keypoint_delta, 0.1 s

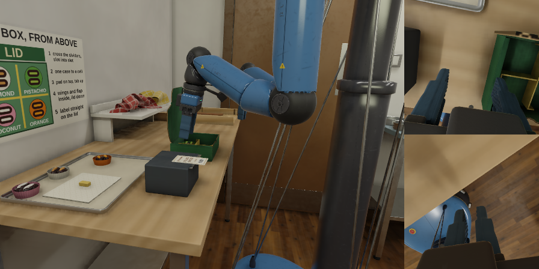R 201 220 1251, -7 100 5, 58 0 81, 14. L -44 192 789, -16 99 4, 19 -1 98, 57. Base. Camera 1100, 1 24 97, 100 -3 0

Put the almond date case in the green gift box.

R500500500 L478499459494499506493498494 B500500500
